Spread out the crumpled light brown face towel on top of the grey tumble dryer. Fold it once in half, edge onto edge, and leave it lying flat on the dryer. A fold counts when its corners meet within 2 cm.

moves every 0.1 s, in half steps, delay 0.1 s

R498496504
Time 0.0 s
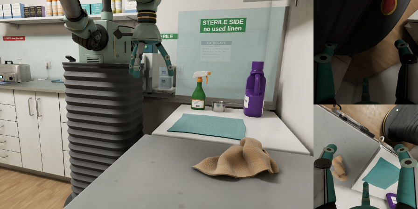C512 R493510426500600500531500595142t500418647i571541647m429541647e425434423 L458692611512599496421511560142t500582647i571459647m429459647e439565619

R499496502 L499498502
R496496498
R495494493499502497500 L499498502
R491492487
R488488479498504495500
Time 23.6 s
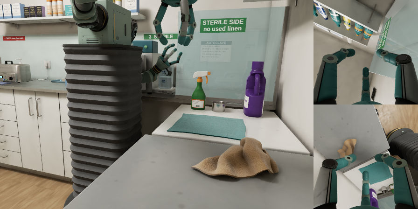C512 R514486399499600500480500598052t500466647i529517647m471517647e449445418 L533484583565429474576556534059t500538647i533481647m467481647e427538625

L564428470469532505500
L558448465469536515500
L554464463470542520500
L551474461471544526500
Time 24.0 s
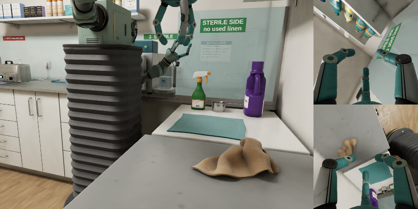C512 R514486399499600500480500598052t500466647i529517647m471517647e448445418 L544473578563426475577563508059t500538647i533481647m467481647e446543620

L549480464474544525500
L541482471478536523500
L534488480483528517500
L523492492
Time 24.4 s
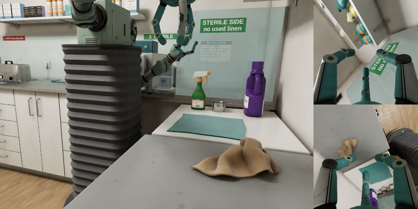C512 R513486399500600500480500598052t500466647i529517647m471517647e448445418 L552469570566431470566572480059t500538647i533481647m467481647e457544617

hold
R499496504 L504496505499502502500
hold
hold
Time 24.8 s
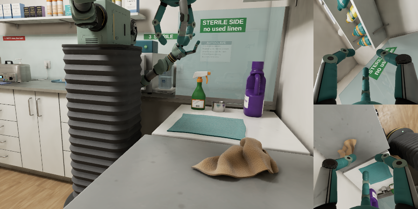C512 R514486399500600500480500598052t500466647i529517647m471517647e449444418 L554469569567432469562574474059t500538647i533481647m467481647e460544615

hold
L500496510497496500500
L502494521493494500500
L502494524492492501500
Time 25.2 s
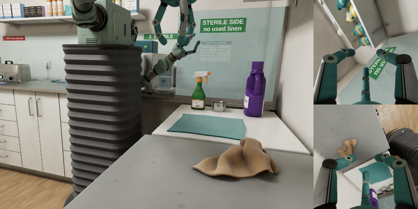C512 R514486399499600500480500598052t500466647i529517647m471517647e449445418 L554469570567433470562574474059t500538647i533481647m467481647e460544615

L500494517
L497494508497496500500
hold
R498496503
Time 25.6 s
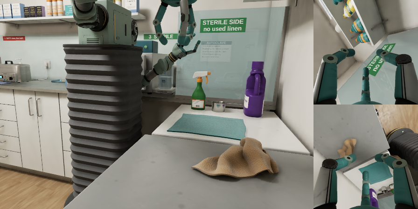C512 R514486399500600500480500598052t500466647i529517647m471517647e448445418 L555468573569432474563573474059t500538647i533481647m467481647e459544612

hold
hold
R499496504
L498498506
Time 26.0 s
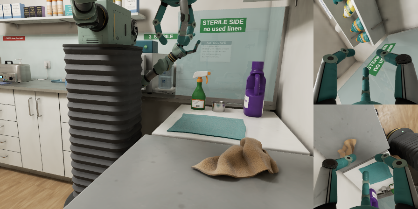C512 R514486399499600500480500598052t500466647i529517647m471517647e448445418 L555468573569432475563573474059t500538647i533481647m467481647e459544611

L498498506
hold
hold
hold
L506488495492510504500
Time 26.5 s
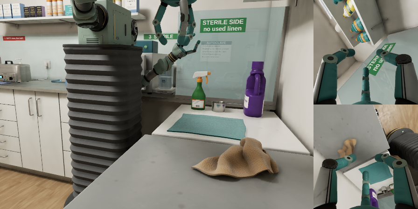C512 R514486399500600500480500598052t500466647i529517647m471517647e448445417 L555468573569432475563573474059t500538647i533481647m467481647e459544612

L516478485487522508500
L527464470478536513500
L534458460475544517500
L534450453474550518500
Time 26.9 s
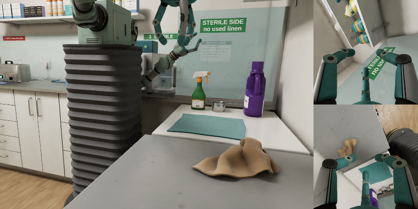C512 R514486399500600500480500598052t500466647i529517647m471517647e448445418 L557466570568433472557573463059t500538647i533481647m467481647e463544610

L531446451474554518500
L524442448476556519500
L516440447477556518500
L508440446479556519500
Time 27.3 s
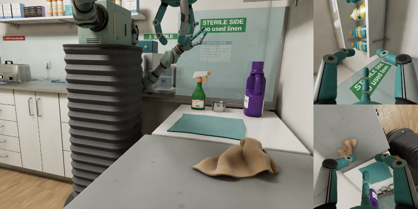C512 R514486399499600500480500598052t500466647i529517647m471517647e448445417 L563457561565435461533571438059t500538647i533481647m467481647e476542606

L503442445481556519500
L495446442487554518500
L489452437493552517500
L483458435495550516500
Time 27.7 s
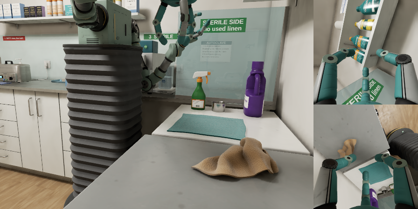C512 R514486399499600500480500598052t500466647i529517647m471517647e448445417 L564448551558437448502565424059t500538647i533481647m467481647e489538602

L477460433497552518500
L472460430497554520500
L466458428501556523500
L461456429502558524500e565458476
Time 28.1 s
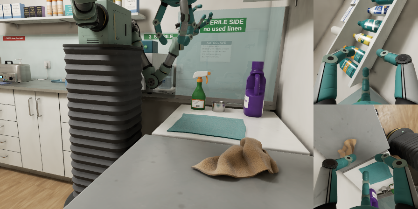C512 R514486399499600500480500598052t500466647i529517647m471517647e448445417 L561441538546441434472561426059t500538647i533481647m467481647e499533599

L455454430504558525500e565454479
L452462430507554525500e560454479
L447474426512548521500e555456483
L446498415521540513500e545462483
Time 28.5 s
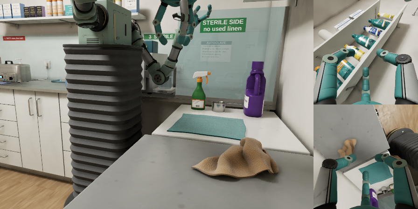C512 R514486399499600500480500598052t500466647i529517647m471517647e448445417 L553434525529448420441556442059t500538647i533481647m467481647e510526595

L441518405529532504500e539464481
L441534397534528498500e534466480
L439544398538524493500e531464478
L438554402540522492500e531464478
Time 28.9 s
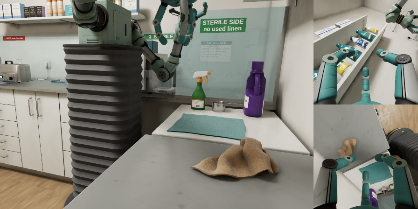C512 R514486399499600500480500598052t500466647i529517647m471517647e448445417 L544437509514462409428559464059t500538647i533481647m467481647e516520592

L437560407542520491500e529464477
L440568413542518496500e523468472
L442574420541516505500e510476466
L445580427538508523500
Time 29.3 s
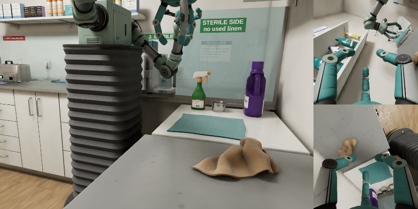C512 R514486399499600500480500598052t500466647i529517647m471517647e448445417 L533448491501484401428568489059t500538647i533481647m467481647e521514588

L447586434535502540500
L449590438532496551500
L452592440531494555500
L454594441531494555500
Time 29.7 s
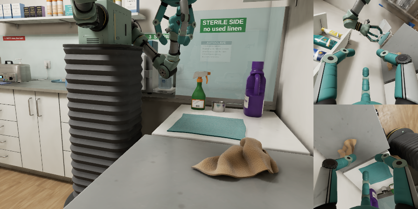C512 R514486399499600500480500598052t500466647i529517647m471517647e448444417 L524463479498505400416554504059t500538647i533481647m467481647e517515580

L455592442531494555500e452516447
L456590445531494555500
L456582448529496551500
L464566458524496542500
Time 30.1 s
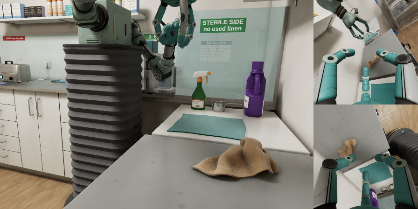C512 R514486399499600500480500598052t500466647i529517647m471517647e448445417 L516480468497523403403522508059t500538647i533481647m467481647e509518572

L473548470517498530500
L485528484510498517500
hold
hold
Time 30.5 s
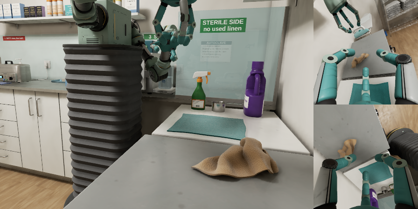C512 R514486399499600500480500598052t500466647i529517647m471517647e448444417 L511490462493533406400501508059t500538647i533481647m467481647e504519567

hold
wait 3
L498494503
L496494502
hold
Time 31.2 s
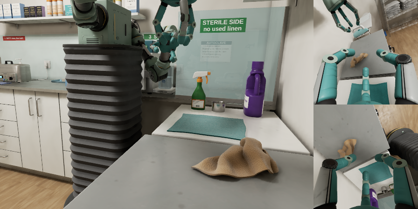C512 R514486399499600500480500598052t500466647i529517647m471517647e448444417 L511491461493534406400500508059t500538647i533481647m467481647e504519567

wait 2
E499500
E487500
E464499
E434498
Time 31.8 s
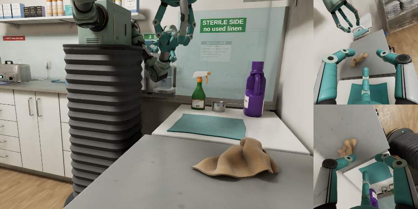C512 R514486399499600500480500598052t500466647i529517647m471517647e448444417 L511491461493534406400500508059t500538647i533481647m467481647e504519566

E402497
E374496
E352496
E337495
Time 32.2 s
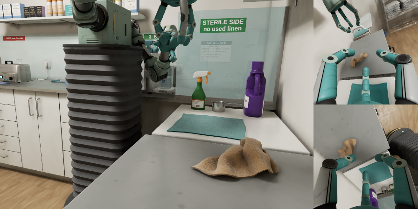C512 R514486399499600500480500598052t500466647i529517647m471517647e448444417 L511491461493534406400500508059t500538647i533481647m467481647e504519566

E330495
E331495
E340495
L499496503 E358496
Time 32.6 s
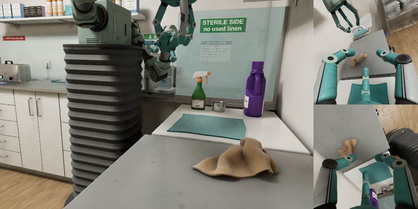C512 R514486399499600500480500598052t500466647i529517647m471517647e448444417 L511491461493534406400500508059t500538647i533481647m467481647e504519566

E382496
E413497
E447498
hold
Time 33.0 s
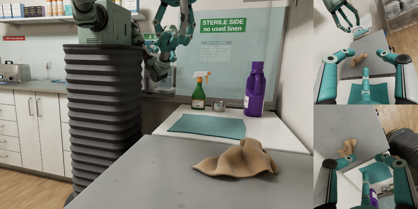C512 R514486399499600500480500598052t500466647i529517647m471517647e448444417 L511491461493534406400500508059t500538647i533481647m467481647e504519566

hold
hold
hold
hold
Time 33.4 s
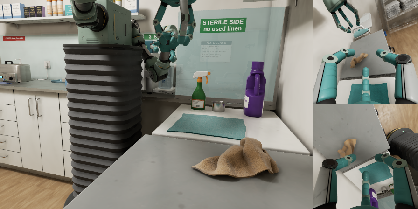C512 R514486399499600500480500598052t500466647i529517647m471517647e448444417 L511491461493534406400500508059t500538647i533481647m467481647e504519566

hold
L498498503
R498502503e508508502 L498504503e498506496
R498514503e508520502 L498514503e498516496
R498530503e508536502 L498530503e498532496
R498544503e508548502 L498544503e499544497
R498558503e506558501 L500558504e497554501
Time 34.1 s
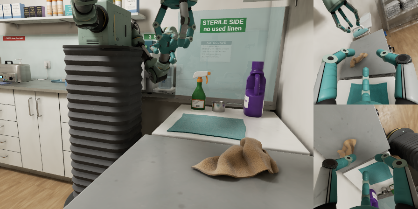C512 R514489399500600500480500598052t500466647i529517647m471517647e448447417 L511493461493534406400500508059t500538647i533481647m467481647e503521566

R498556503e506558501 L501556503e500554500
R498554503e506556501 L500554504e500554500
R499548506e508554502 L498550503e502550497
R497548505e508554502 L498550503e502552497
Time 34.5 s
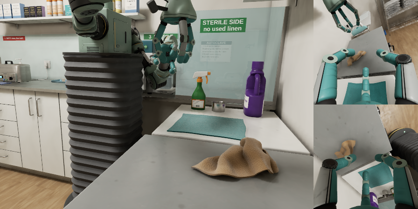C512 R514499399499600500480500598052t500466647i529517647m471517647e448457417 L511504461493534406400500508059t500538647i533481647m467481647e503531567

R498548503e508554502 L498548503e502550497
R498548503e508552502 L498548503e502550497
R498550503e508554502 L498548503e502550497
R498550503e508554502 L498550503e502552497
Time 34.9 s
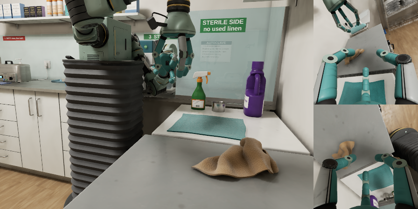C512 R514508399499600500480500598052t500466647i529517647m471517647e448466417 L511513461493534406400500508059t500538647i533481647m467481647e503540567

R498550503e508556502 L498550503e502552497
R498550503e508556502 L499550502e502552497
R498544503e508552502 L499546502e503548495
R498534503e510546503 L499536502e507542492
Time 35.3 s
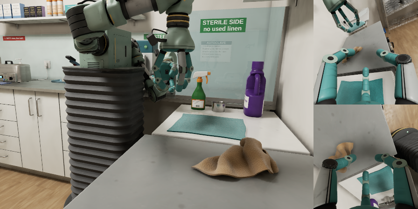C512 R514518399499600500480500598052t500466647i529517647m471517647e448475417 L511522461493534406400500508059t500538647i533481647m467481647e503550567

R498518503 L498520503
hold
hold
hold
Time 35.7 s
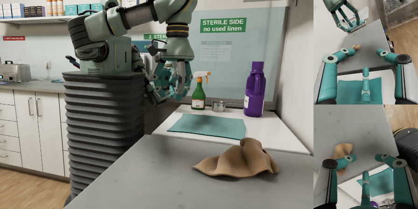C512 R514522399499600500480500598052t500466647i529517647m471517647e448481417 L511527461493534406400500508059t500538647i533481647m467481647e504555566

R498500503
hold
hold
R505510499498508499500
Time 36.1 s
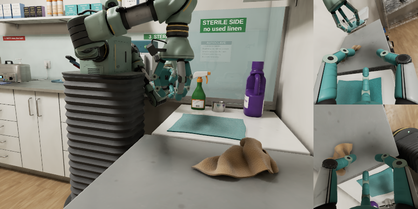C512 R514522399499600500480500598052t500466647i529517647m471517647e448481417 L511527461493534406400500508059t500538647i533481647m467481647e503555566

R515526490498518496500
R530550481496534495500
R542568472494546494500
R551582465494556494500
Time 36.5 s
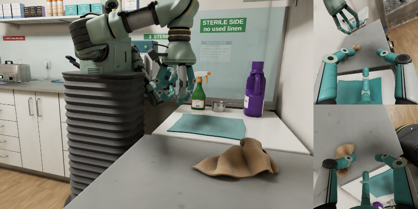C512 R516526397501600499489501599052t500466647i529517647m471517647e450484418 L511527461493534406400500508059t500538647i533481647m467481647e503555566

R555590463493560491500
R555592463493562491500
R555592463492562490500
R549586469493558491500
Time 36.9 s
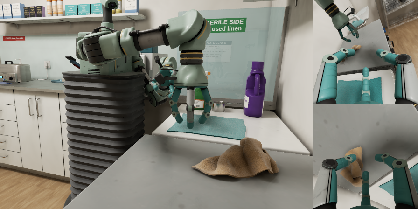C512 R526542391504600495523504597052t500466647i529517647m471517647e459492421 L511527461493534406400500508059t500538647i533481647m467481647e503555566

R539580474492550493500
R526572483494534494500
R514566492
R504560498
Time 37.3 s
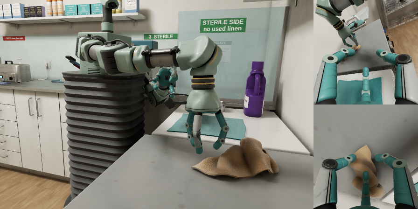C512 R534556385505599491551505586052t500466647i529517647m471517647e470499427 L511527461493534406400500508059t500538647i533481647m467481647e503555566

R499552502
R498534503
R497516505
R497502505500500500500
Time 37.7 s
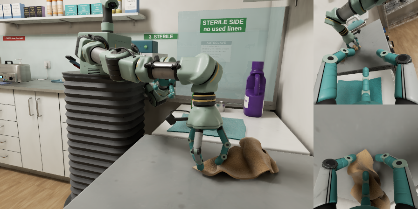C512 R535566384506599490553506584052t500466647i529517647m471517647e472504430 L511527461493534406400500508059t500538647i533481647m467481647e503555566

hold
hold
hold
hold
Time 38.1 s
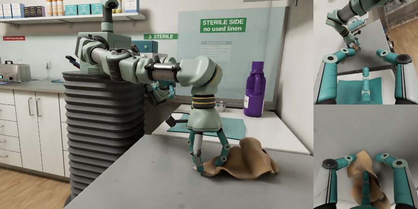C512 R535567384506599490553506584052t500466647i529517647m471517646e472504430 L511527461493534406400500508059t500538647i533481647m467481647e503555566

hold
Rm500501500
R496498507
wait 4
R495502504
R495506504
R495512504
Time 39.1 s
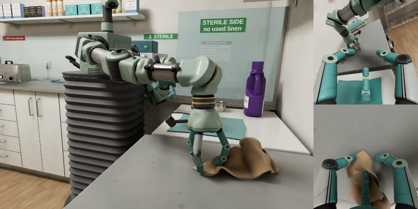C512 R535567384506599490553506584052t500466647i529517647m471517646e472505430 L511527461493534406400500508059t500538647i533481647m467481647e503555566

R497516505m500501501
R498496503
hold
R496496502
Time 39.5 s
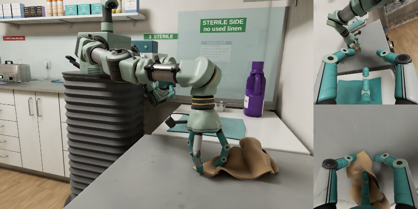C512 R534567385506599490553505584052t500466647i529516646m470516647e473505430 L511527462493534406400500508059t500538647i533481647m467481647e503555566

hold
hold
hold
R497500505t500506500i496498500m505498500
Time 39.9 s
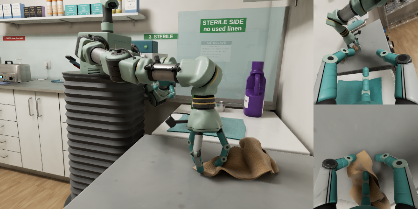C512 R535567384506599490553505584052t500466647i530517647m471517647e472505430 L511527461493534406400500508059t500538647i533481647m467481647e503555566

R497504505m505497500
Rt500506500i496498500
Rt500506500i496498500m505497500
R493504503t500506500i496498500m505498500
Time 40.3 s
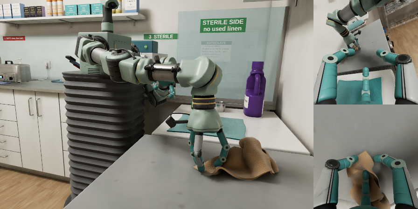C512 R535567384506599490553505584044t500472647i526515646m473515647e472505430 L511527461493534406400500508059t500538647i533481647m467481647e503555566

R493504503t500506500i496498500m505498500
Rt500506500i496498500m505498500
Rt500506500i496498500m505498500
Rt500506500i496498500m505498500
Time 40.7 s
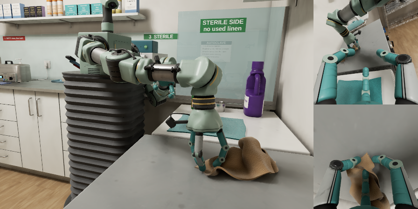C512 R535567384506599490553505584033t500479647i522513646m476513647e472505430 L511527461493534406400500508059t500538647i533481647m467481647e503555566

Rt500506500i496498500m505498500
Rt500506499i496497500m502500500
Rt500506499i496497500m500501500
Rt500506500i496497500
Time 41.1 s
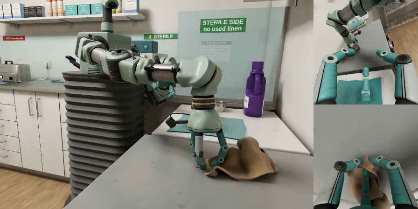C512 R535567384507599490553505584023t500486647i517510647m479511647e472505430 L511527461493534406400500508059t500538647i533481647m467481647e503555566

Rt500505500i495498500
R495502504t500505500i495498500
R495500504t500506499i495497499m500501500
Rt500506499i495497499
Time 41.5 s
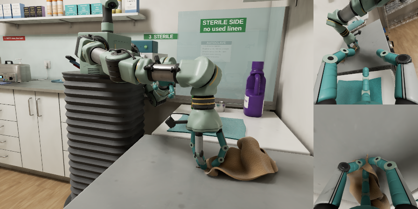C512 R535567384506599490553505584017t500492647i513507647m478512646e472505430 L511527461493534406400500508059t500538647i533481647m467481647e503555566

Rt500506499i495497499
Rt500505500i495497500m500501501
Ri494497499
Ri493496498m500501500
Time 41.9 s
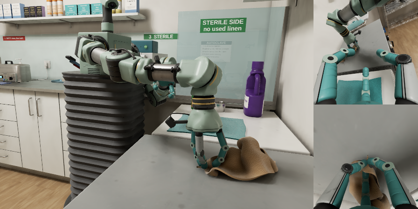C512 R535567384506599490553505584012t500497647i511506648m477513646e472505430 L511527461493534406400500508059t500538647i533481647m467481647e503555566

R496498507i496497498m501500500
R493482508498496499500t500511494i486492492m512494496
R489460510498492499500t500518488i477486483m521488490e472480481
R483428513495486497500t500522484i471483476m527485484e455470466
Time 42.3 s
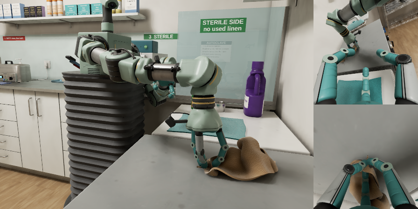C512 R535567385506599490553506585008t500499647i509505648m478512646e471505429 L511527461493534406400500508059t500538647i533481647m467481647e503555566

R479400520495482497500t500520486m522488487
R475382522493480496500m521488487
R474372524493478496500i472481477
R475370522494476494500
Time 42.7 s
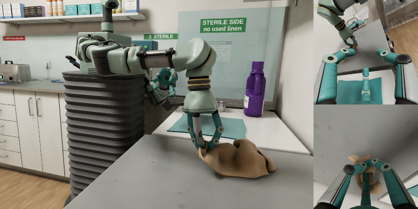C512 R532553387509599487545508589005t500502645i508507648m484510644e462499423 L511527461493534406400500508059t500538647i533481647m467481647e503555566

R475368522494476494500
R470372527494476494500
R463374531491474495500
R453380540492470498500
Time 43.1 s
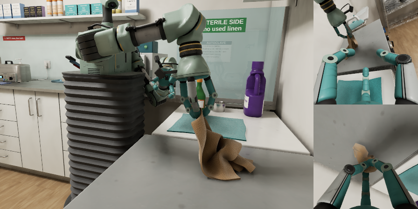C512 R528531390514598485532510594005t500502645i508507648m483509644e453488419 L511527461493534406400500508059t500538647i533481647m467481647e503555566

R445386546491466499500
R435394554493464500500
R429404560492464502500
R429414560493466503500
